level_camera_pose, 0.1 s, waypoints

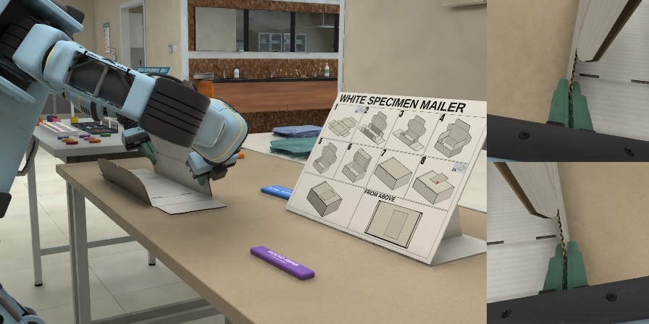R -99 283 1362, -27 63 73, 85 -21 49, 2. L -262 281 1641, 51 64 -58, -84 22 -50, 2. Base. Camera 331, 0 17 98, 100 0 0
R475571590473563573585479549002 L434570660551564442416522450002 B500500500

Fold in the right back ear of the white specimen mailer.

R474571590480561577581466547000 L433571660558561446419535453000
